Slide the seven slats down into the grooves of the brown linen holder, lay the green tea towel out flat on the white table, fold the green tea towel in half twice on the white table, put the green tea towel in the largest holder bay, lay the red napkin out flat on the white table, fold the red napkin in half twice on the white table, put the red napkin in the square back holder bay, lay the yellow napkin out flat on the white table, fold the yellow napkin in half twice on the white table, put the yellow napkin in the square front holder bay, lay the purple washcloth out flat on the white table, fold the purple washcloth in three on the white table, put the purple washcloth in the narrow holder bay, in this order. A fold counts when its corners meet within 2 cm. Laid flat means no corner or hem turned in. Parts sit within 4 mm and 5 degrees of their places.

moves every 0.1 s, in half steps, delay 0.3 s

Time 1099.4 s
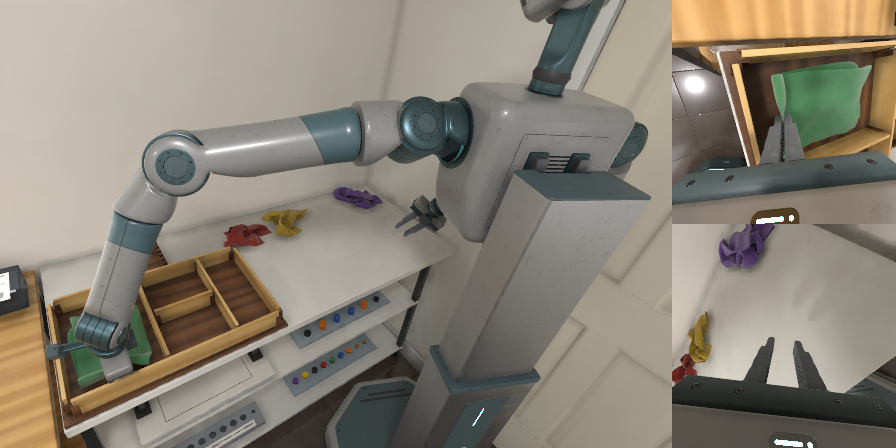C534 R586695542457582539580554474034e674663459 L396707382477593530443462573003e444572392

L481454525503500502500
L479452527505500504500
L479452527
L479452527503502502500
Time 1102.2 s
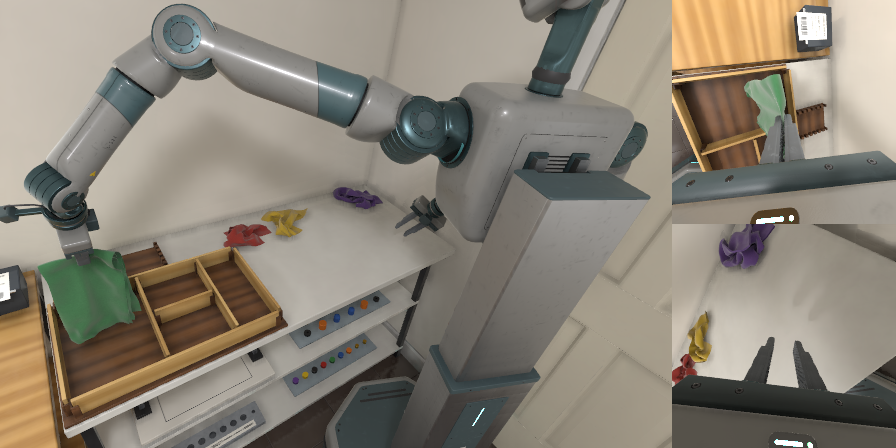C534 R586695542457582539580554474034e674663459 L373650412475591532445459573003e441531424

L502446501483532502500
L502456501485534503500
L502466501485536506500
L502478501487540507500
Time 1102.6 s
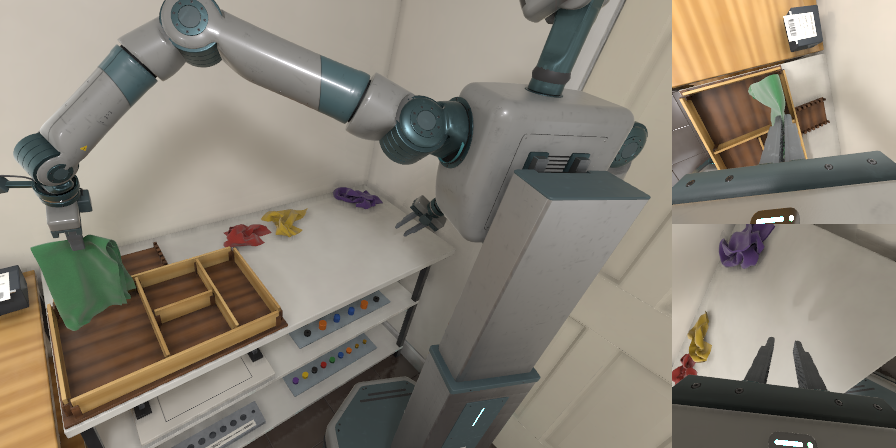C534 R586695542457582539580554474034e674663458 L372641413479594528456465583003e443526429

L500486503488542509500
L500492503490544510500
L498494503493542510500
L499496502493542510500
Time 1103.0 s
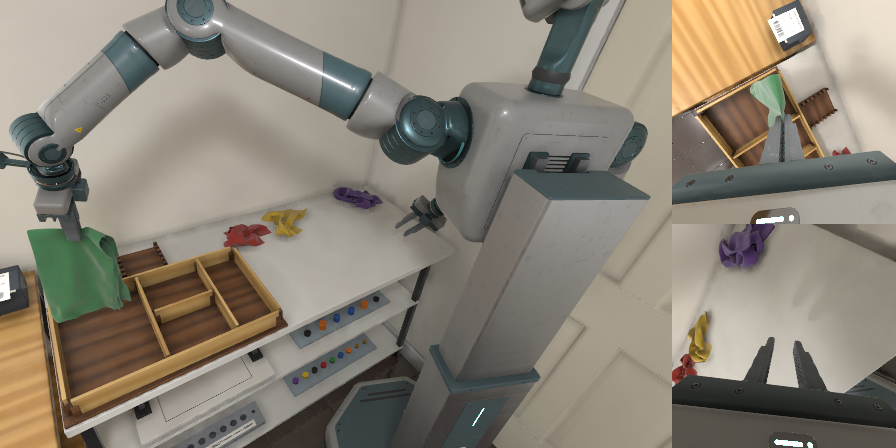C534 R586695542457582539580554474034e674663458 L372636413481595524476472593003e444523433

L500496503493538510500
L502496501494532508500
L502496501495524506500
L502496501
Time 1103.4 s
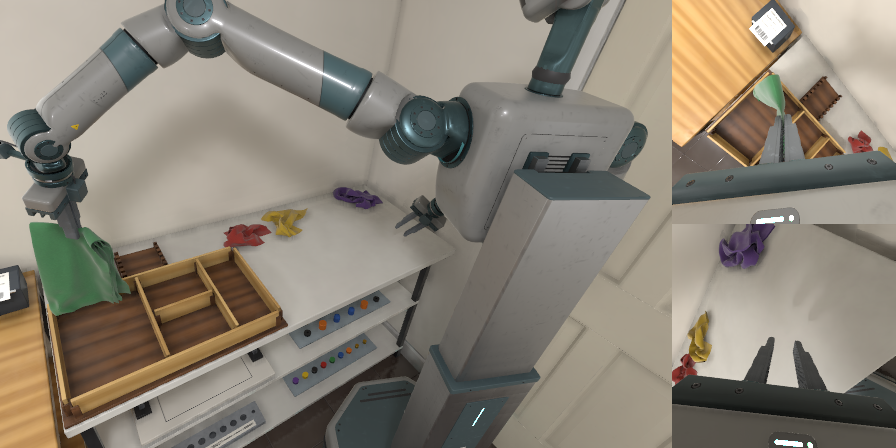C534 R586695542457582539580554474034e674663458 L371636414482595524501476597003e445522432

hold
hold
hold
hold
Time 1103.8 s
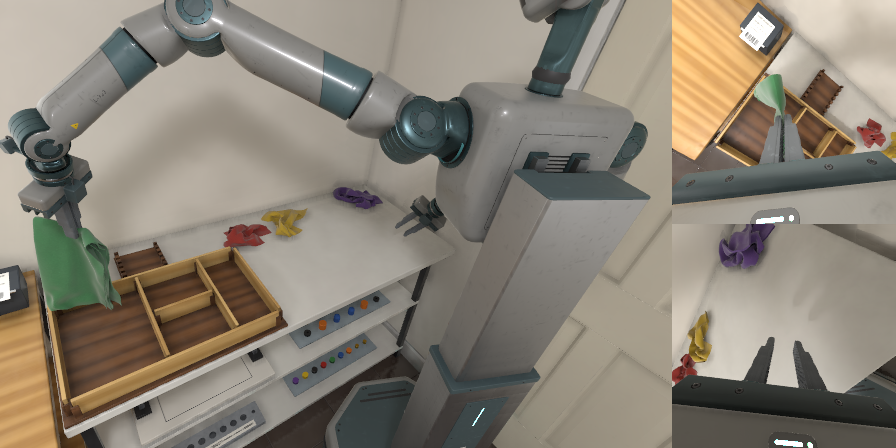C534 R586695542457582539580554474034e674663458 L371635415482596524514479597003e445522432

hold
hold
L504496498499502502500
L504496498499506502500
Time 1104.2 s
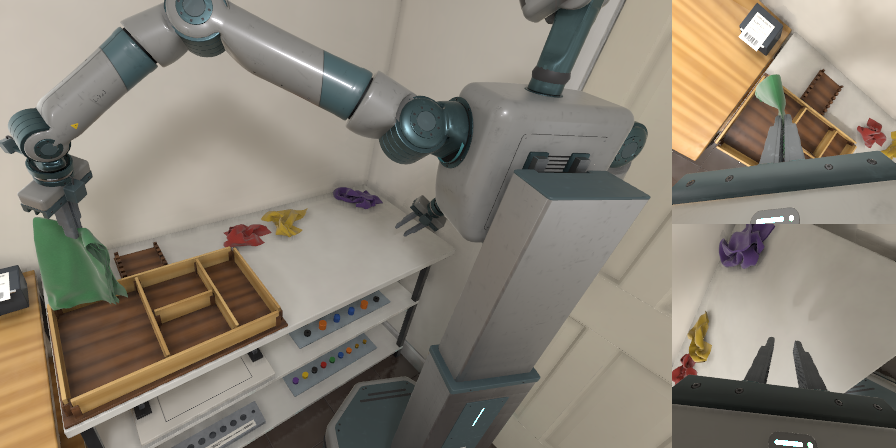C534 R586695542457582539580554474034e674663458 L371635415482596524515479597003e445522432

L503496500498512503500
L501498498496522505500
L500498500496530509500
L500498500494538511500
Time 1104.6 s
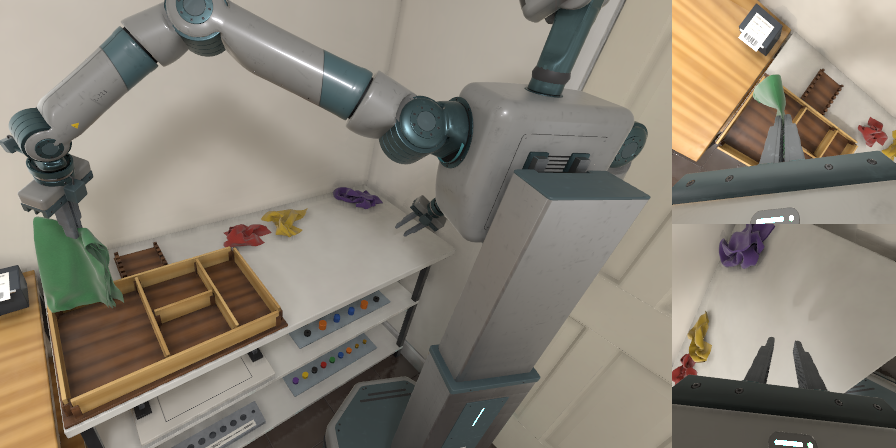C534 R586695542457582539580554474034e674663458 L371635415482596523516480596003e445522432

L500496500493542512500
L502496501493544512500
L502496501493544512500
L502496501493544512500
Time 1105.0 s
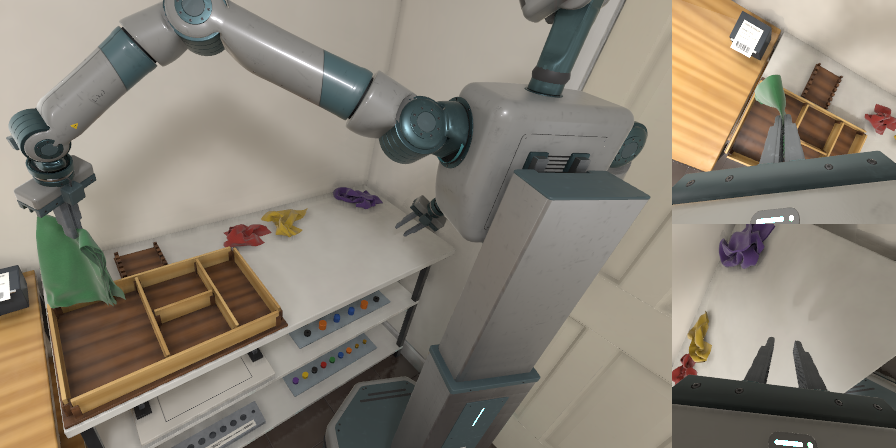C534 R586695542457582539580554474034e674663458 L370636415482595524531483593003e445521431

L500496500493544512500
L500496500492544511500
L500496500492544511500
L500496503493544512500
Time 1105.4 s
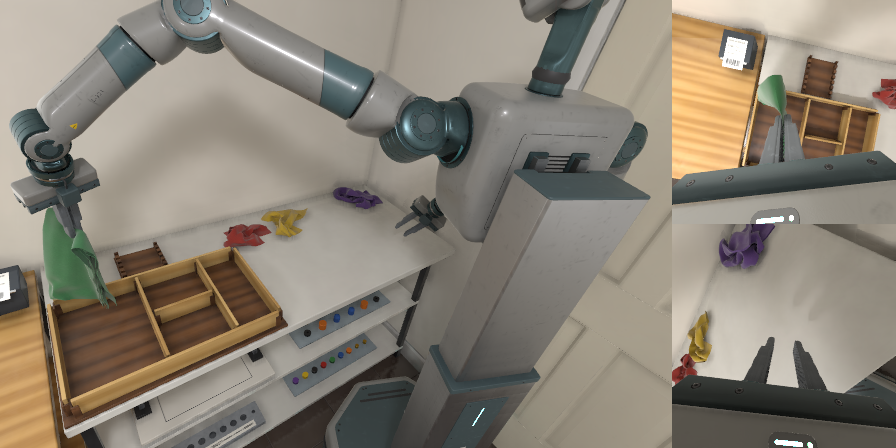C534 R586695542457582539580554474034e674663458 L370635415481595524558490581003e445520429

L502496501493544512500
L502496501493544512500
L502496501493544512500
L500496500493544512500
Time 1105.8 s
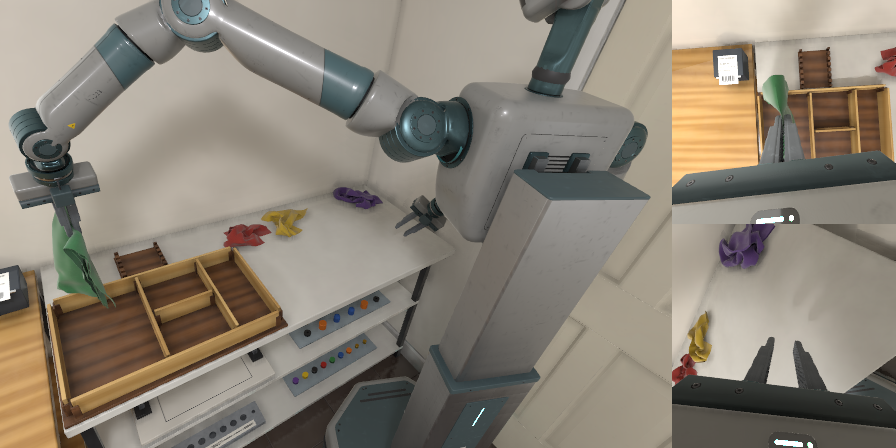C534 R586695542457582539580554474034e674663458 L369635416481595525577499564003e445520427

L499496502493544512500
L502496501492544511500
L500496503490544513500
L500496503492544514500
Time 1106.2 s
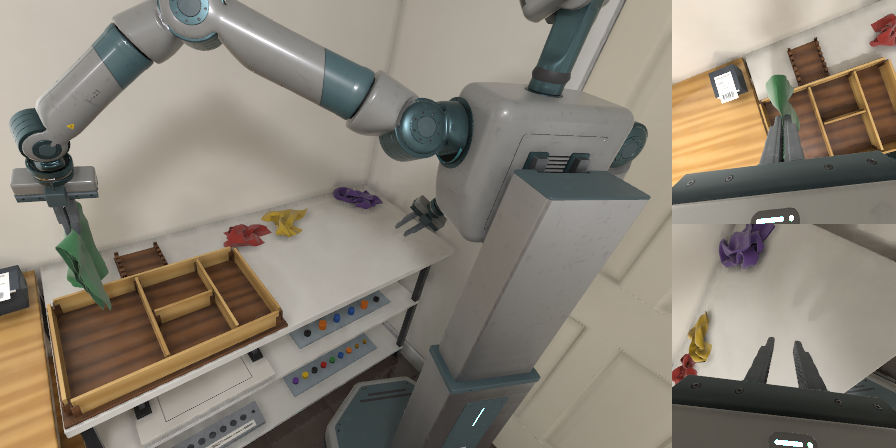C534 R586695542457582539580554474034e674663459 L369635416481595525590507542003e445519424

L502498501492544514500
L502498501493542512500
L502498501492542511500
L499496502493544512500
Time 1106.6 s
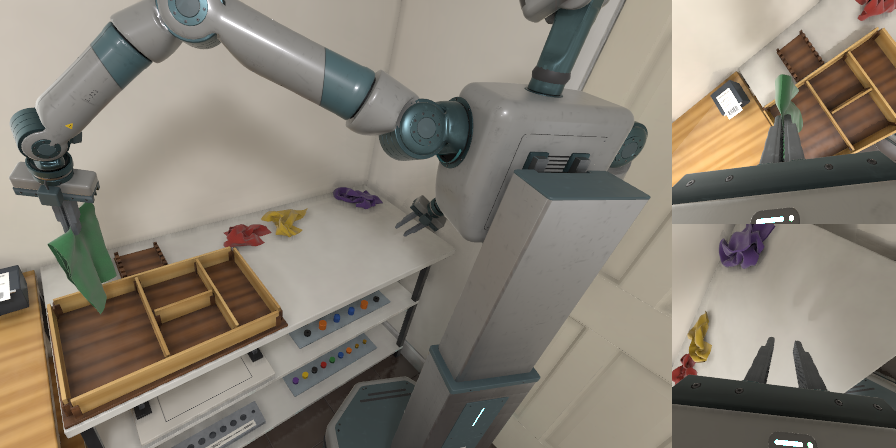C534 R586695542457582539580554474034e674663459 L368635417481595525597515517003e446518423

L499496502493544512500
L500496500492544514500
L502496501492544514500
L502496501490544513500
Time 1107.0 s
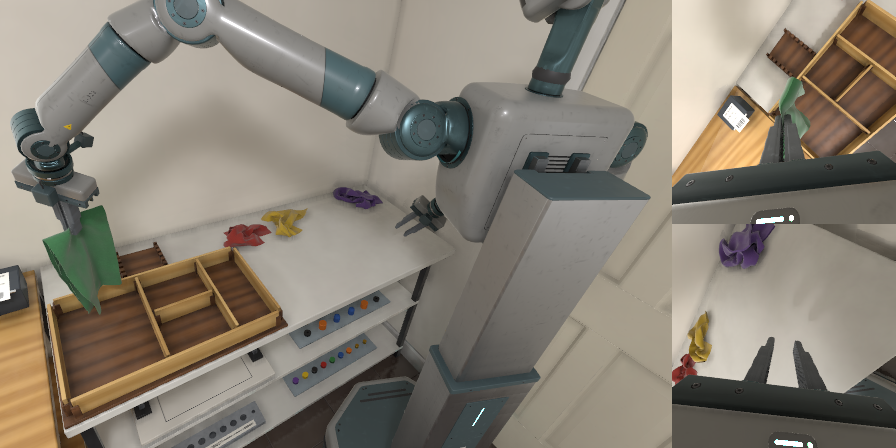C534 R586695542457582539580554474034e674663459 L368635418481595526598521495003e446518420

L502496501490544513500
L502496501490542513500
L500498503493542512500
L500498503493544512500e498504493
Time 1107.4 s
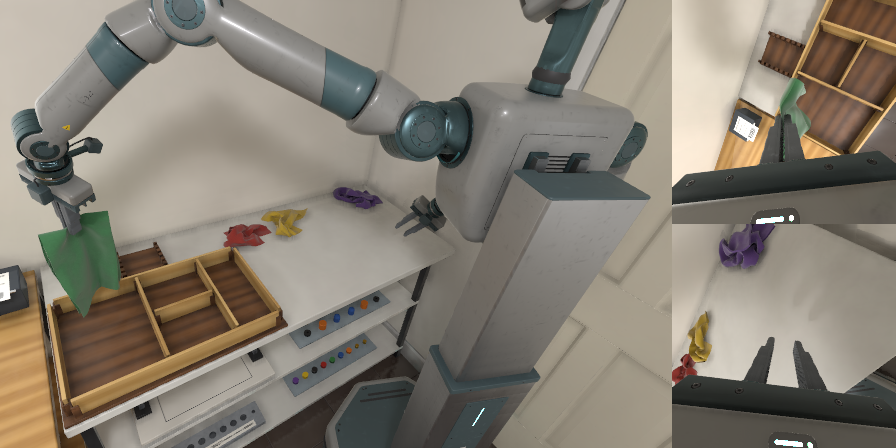C534 R586695542457582539580554474034e674663459 L368635418480595526590528466003e446517418

L502498501493544512500e496506495
L500498503492542514500
L499502504493538512500
L497506508494530511500e493516502
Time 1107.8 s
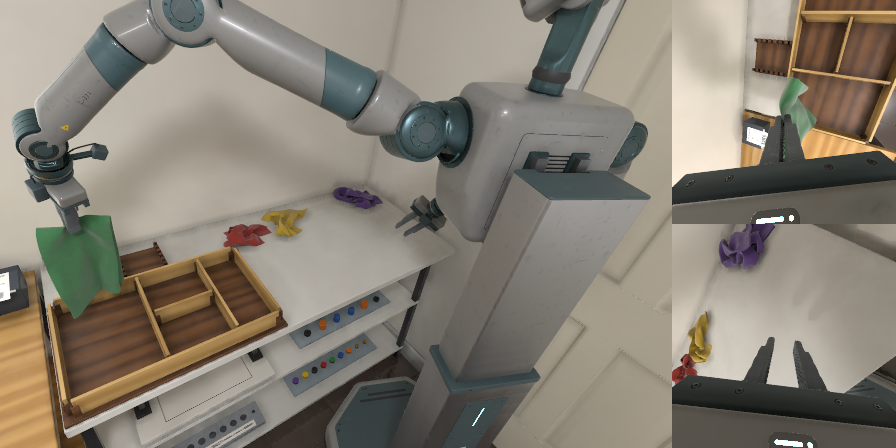C534 R586695542457582539580554474034e674663459 L367635419480594526578531446003e446517416

L493514510497522508500e491524508
L490522513501512506500e490530507
L489526517502506504500
L488528519504502505500
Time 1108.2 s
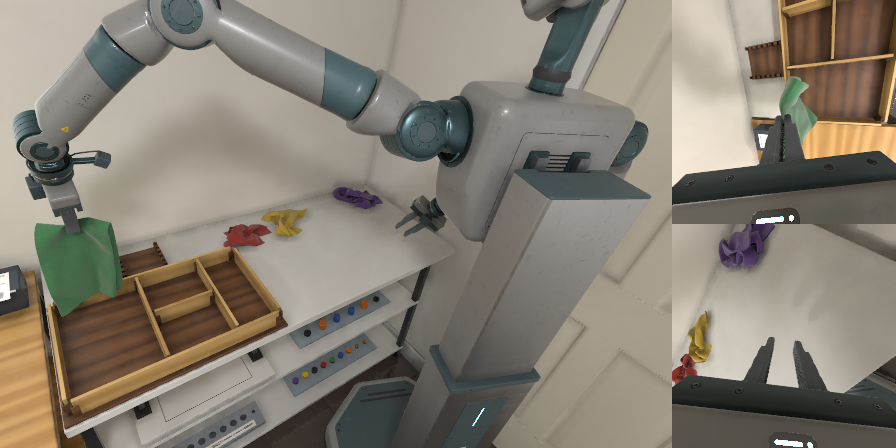C534 R586695542457582539580554474034e674663458 L366636420480594527560534428003e446518415

L488526519
L492520514503500502500
L494514511
L499508504502500501500
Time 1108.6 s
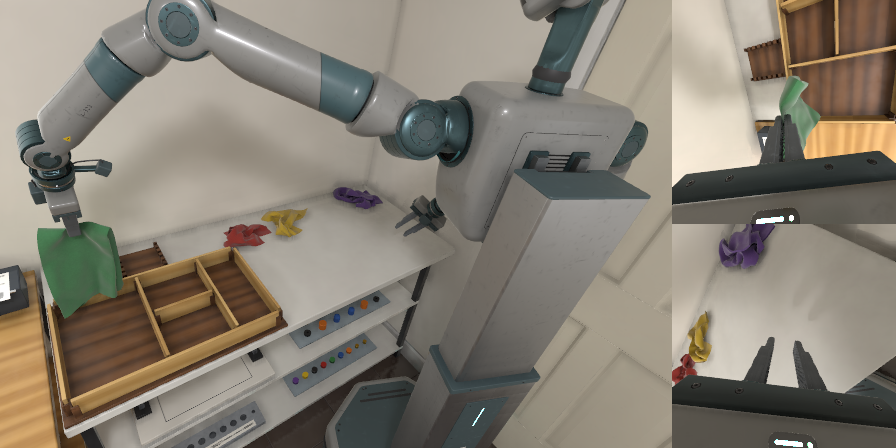C534 R586695542457582539580554474034e674663458 L364641423479593528556536426003e444522416

hold
hold
L503496500
hold
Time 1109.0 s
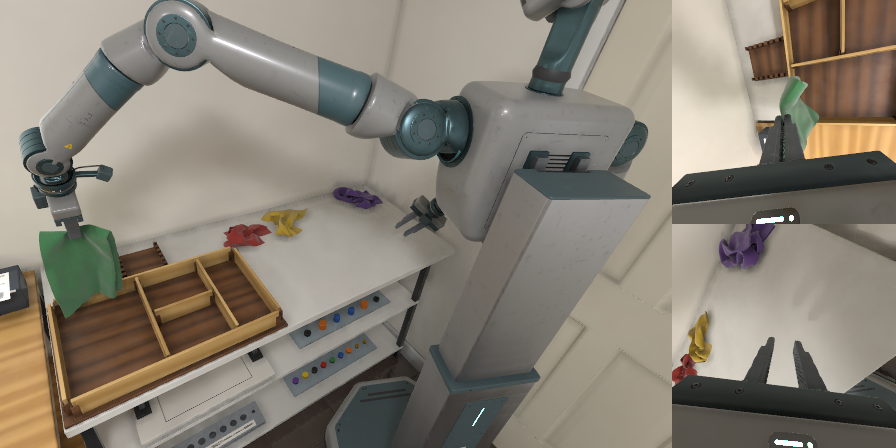C534 R586695542457582539580554474034e674663458 L363644425478593529556537426003e443526415

hold
hold
hold
hold
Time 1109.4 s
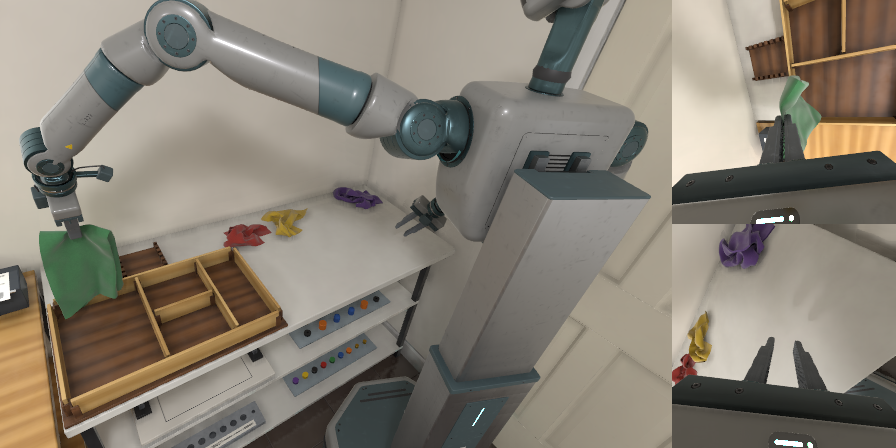C534 R586695542457582539580554474034e674663458 L363644425478593529556537426003e443526415

hold
hold
hold
hold
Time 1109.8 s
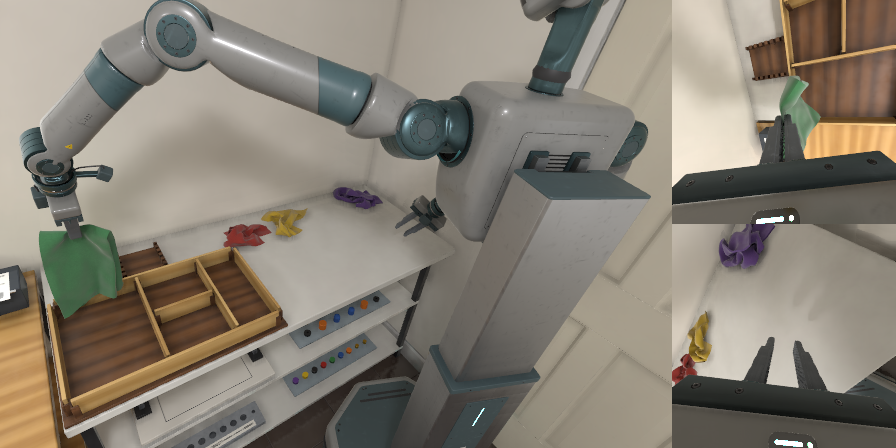C534 R586695542457582539580554474034e674663458 L363644425478593529556537426003e443526415

hold
hold
hold
hold
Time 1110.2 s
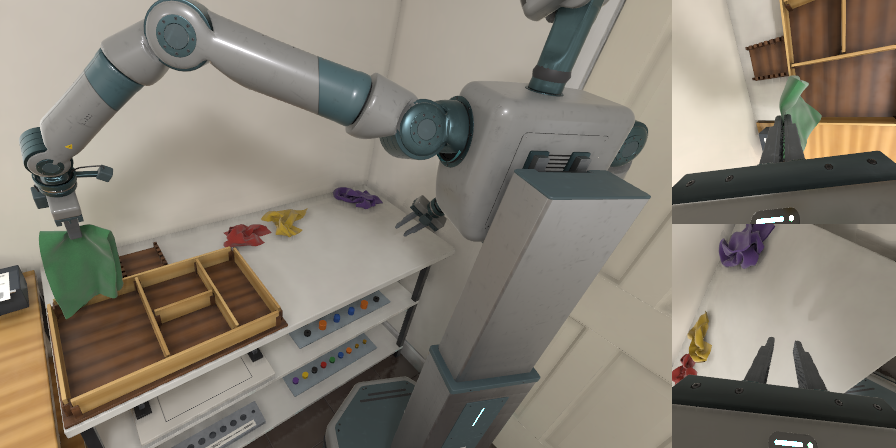C534 R586695542457582539580554474034e674663458 L363644425478593529556537426003e443526415

hold
hold
hold
hold
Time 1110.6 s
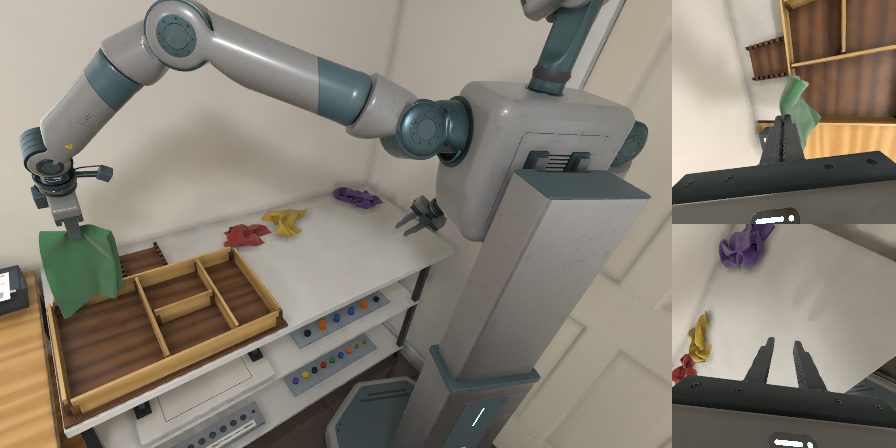C534 R586695542457582539580554474034e674663458 L363644425478593529556537426003e443526415

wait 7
L501496498500502500500
L502498501499504502500
L500500503499508504500
L499500504500512507500
L498502506500514507500
L497502508500516507500
L494504511498518509500e495516504
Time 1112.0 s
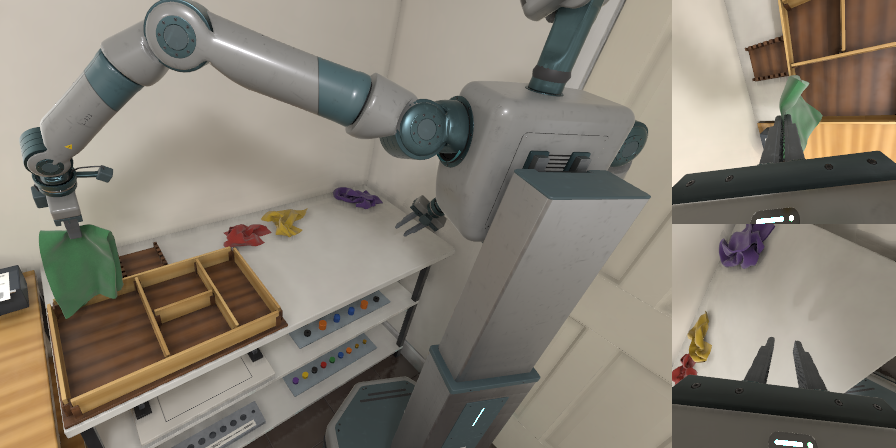C534 R586695542457582539580554474034e674663458 L362644425477593530554537424003e443526415

L496504512498518509500e495516506
L496504512498518509500
L497504510498518509500
L497504510498520509500
